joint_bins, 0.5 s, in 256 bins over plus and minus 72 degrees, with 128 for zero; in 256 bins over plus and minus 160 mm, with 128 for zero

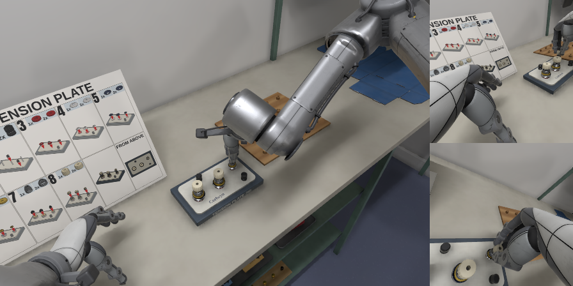R joints 90 61 -101 136 54 -92 140, 558 -208 78, 0 1 -100, 76 -65 0, 10, tips 16 35 134, 26 62 136, 6 60 136, -11 46 62. L joints 63 75 -72 117 -106 26 -133, 532 127 78, -6 -45 -89, -91 40 -14, 104, tips 9 10 133, 25 -112 135, 6 -113 135, -11 -113 131. Torso joints 680. Base. Camera 189 160 601, 56 -47 -68, -67 -74 -4

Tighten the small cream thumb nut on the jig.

128 124 131 125 137 122 138 0 128 127 128 129 129 128 128 129 128 128 128 128 128 128 128 128 128 128 128 255 128 128 128 128 128 128 128 128 128 128 128 128 128 128 128 128
